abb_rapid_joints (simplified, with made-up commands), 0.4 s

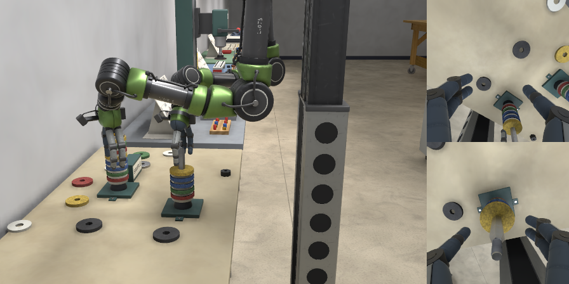R joints -42 -14 111 27 -67 137, 304 45 186, -1 0 -100, -14 -99 0, 92, tips 0 -55 145, 12 54 147, -12 54 147. L joints 12 -4 111 38 -91 115, 460 236 241, 0 0 -100, 53 -85 0, 84, tips 0 51 146, 12 -50 147, -12 -50 147. Torso joints 836. Base. Camera 82 1358 631, 9 -95 -29, -100 -9 -1
T_ROB_R: MoveAbsJ [-42.5,-14.2,111.2,26.5,-66.6,136.8], v10, fine, tool0;
T_ROB_R: g_MoveTo 91.8;
T_ROB_R: Set_thumb [0.0,-55.3,145.4];
T_ROB_R: Set_index [11.5,53.6,146.8];
T_ROB_R: Set_middle [-11.5,53.7,146.9];
T_ROB_L: MoveAbsJ [12.5,-4.1,111.0,37.6,-91.1,115.5], v10, fine, tool0;
T_ROB_L: g_MoveTo 83.8;
T_ROB_L: Set_thumb [0.0,50.9,145.5];
T_ROB_L: Set_index [11.5,-49.8,146.5];
T_ROB_L: Set_middle [-11.5,-50.1,147.0];
Set_torso [836.0];
Set_base [0.0,0.0,0.0];

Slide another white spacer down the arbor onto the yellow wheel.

T_ROB_R: MoveAbsJ [-39.5,-12.1,124.6,24.8,-80.6,143.3], v200, fine, tool0;
T_ROB_R: g_MoveTo 91.2;
T_ROB_R: Set_thumb [0.0,-54.3,145.4];
T_ROB_R: Set_index [11.5,54.0,146.7];
T_ROB_R: Set_middle [-11.5,53.6,146.7];
T_ROB_L: g_MoveTo 84.0;
T_ROB_L: Set_thumb [0.0,50.8,145.5];
T_ROB_L: Set_index [11.5,-50.2,146.5];
T_ROB_L: Set_middle [-11.5,-49.6,146.9];
Set_base [-0.2,0.0,0.0];
